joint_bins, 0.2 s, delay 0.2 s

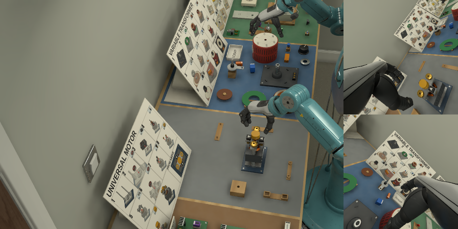R joints 16 17 -13 132 10 -104 22, 419 -209 1049, 0 0 -100, 100 0 0, 96, tips 15 -12 123, 21 106 124, 4 106 125. L joints -6 58 10 135 53 -74 13, 382 330 1079, 9 5 -100, -94 34 -6, 52, tips 15 -13 124, 24 -80 125, 7 -80 125. Torso joints 431. Base. Camera 262 1402 2280, 25 -65 -72, -96 -26 -10

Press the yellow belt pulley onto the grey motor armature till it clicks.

128 128 128 128 128 128 128 255 128 128 128 128 128 128 128 128 128 128 128 128 128 128 128 128 138 128 128 128 128 128 128 128 128 128 128 128 128 128
